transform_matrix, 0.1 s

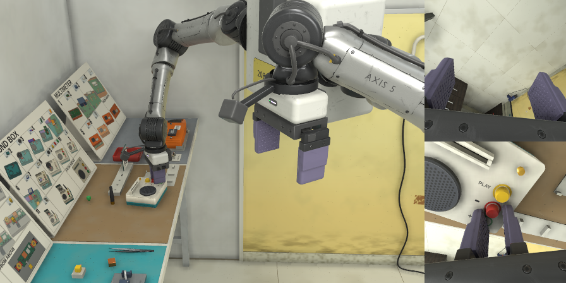R 259 -419 49, 0 0 -100, -5 -100 0, 21. L 367 441 531, 0 0 -100, 0 -100 0, 94. Base. Camera 737 947 847, -40 -81 -42, -89 46 -2
right matrix: 0.999 -0.051 -0.005 0.259 -0.051 -0.999 0.004 -0.419 -0.005 -0.003 -1.000 0.049; gripper: 0.021
left matrix: 1.000 0.000 -0.001 0.367 0.000 -1.000 0.000 0.441 -0.001 0.000 -1.000 0.531; gripper: 0.094
base: 0.000 0.000 0.000

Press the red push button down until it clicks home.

right matrix: 0.999 -0.051 -0.004 0.259 -0.051 -0.999 0.004 -0.419 -0.004 -0.004 -1.000 0.052
